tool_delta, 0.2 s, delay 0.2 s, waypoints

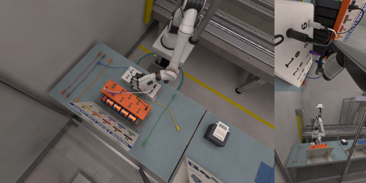R 14 1018 478, -73 43 52, -56 5 -83, 0, tips 24 51 155, 26 77 157, 9 64 90, -14 60 80, -31 59 73. Base. Camera 1113, 5 94 35, 100 -5 0

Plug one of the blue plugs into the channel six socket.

R509501504500500500500t501509496i501491495m500500500r500500500l501500499 B500500500
